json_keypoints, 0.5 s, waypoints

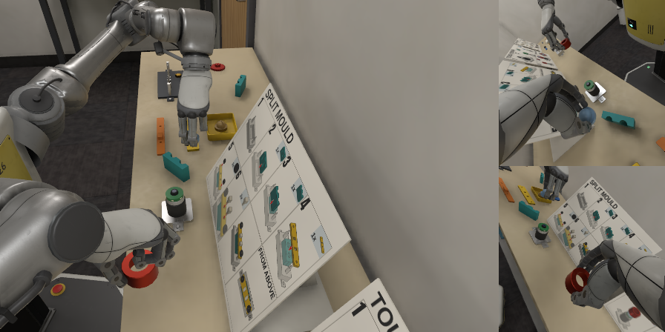R 430 -100 154, 0 -1 -100, 71 71 0, 45, tips 13 18 134, 26 79 136, 7 79 135, -12 47 60. L 431 264 136, -1 7 -100, -12 99 7, 28, tips 15 -27 134, 25 -72 135, 7 -71 135, -11 -47 60. Camera 602 -385 625, -4 75 -66, 100 8 4
{"right": {"points": [429.6, -99.2, 273.9, 406.9, -122.8, 154.0, 452.4, -77.0, 153.8], "thumb": [13.3, 18.1, 133.9], "index": [26.1, 78.9, 135.6], "middle": [6.7, 78.9, 135.2], "ring": [-11.6, 47.0, 60.3]}, "left": {"points": [432.3, 256.0, 256.2, 427.9, 287.4, 138.1, 433.5, 240.3, 134.9], "thumb": [14.8, -27.5, 133.9], "index": [25.4, -71.9, 135.1], "middle": [7.2, -70.6, 134.7], "ring": [-11.2, -47.0, 60.0]}}

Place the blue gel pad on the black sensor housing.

{"right": {"points": [429.9, -99.5, 273.9, 412.2, -117.9, 153.9, 447.6, -82.4, 153.8], "thumb": [9.2, 41.0, 129.0], "index": [24.7, 67.2, 133.0], "middle": [6.6, 68.6, 132.5], "ring": [-11.1, 46.4, 60.4]}, "left": {"points": [419.8, 162.8, 249.6, 418.1, 192.3, 132.1, 418.4, 159.4, 128.5], "thumb": [15.7, -37.2, 131.9], "index": [24.7, -67.0, 133.9], "middle": [7.1, -66.9, 133.3], "ring": [-11.1, -47.0, 60.0]}}
